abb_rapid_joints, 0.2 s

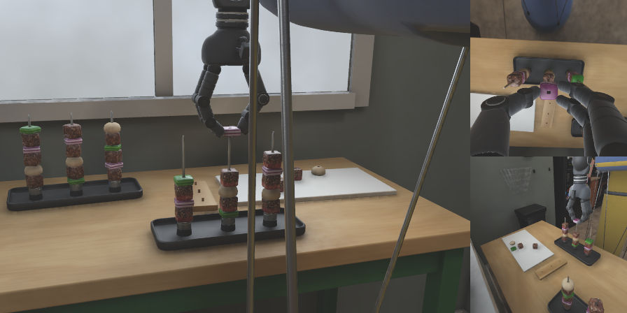R joints 91 22 -114 112 -68 -8 94, 628 -18 223, 0 0 -100, 11 99 0, 29, tips 0 -26 176, 15 26 178, -15 25 178. Torso joints 947. Camera -246 346 414, 89 -38 -26, -39 -92 2
MoveAbsJ [91.2,21.6,-113.9,111.6,-67.5,-7.7,94.4], vmax, fine, tool0;
g_MoveTo 29.3;
Set_thumb [0.0,-26.3,176.3];
Set_index [15.2,25.6,177.7];
Set_middle [-15.2,25.4,177.8];
Set_torso [947.5];

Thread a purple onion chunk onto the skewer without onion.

MoveAbsJ [91.2,21.3,-114.8,111.2,-66.5,-7.9,94.3], vmax, fine, tool0;
g_MoveTo 14.3;
Set_thumb [0.0,-18.1,174.1];
Set_index [15.2,19.9,176.3];
Set_middle [-15.2,19.7,176.3];
Set_torso [943.5];
